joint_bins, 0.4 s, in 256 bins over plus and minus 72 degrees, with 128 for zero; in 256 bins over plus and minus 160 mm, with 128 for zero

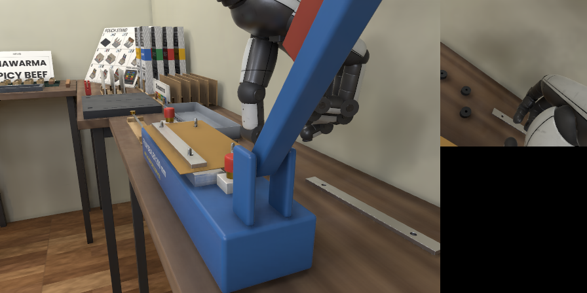R joints 22 7 92 3 55 -44, 652 -169 76, 1 0 -100, 100 -1 1, 14, tips 24 41 154, 24 92 157, 9 62 105, -14 57 94, -30 55 85. Torso joints 203. Base. Camera 411 -507 205, 37 88 -31, 92 -39 0

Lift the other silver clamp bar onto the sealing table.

122 110 142 122 131 135 27 128 128 128 128 128 128 128 128 128 128 128 128 128 128 128 128 128 128 128
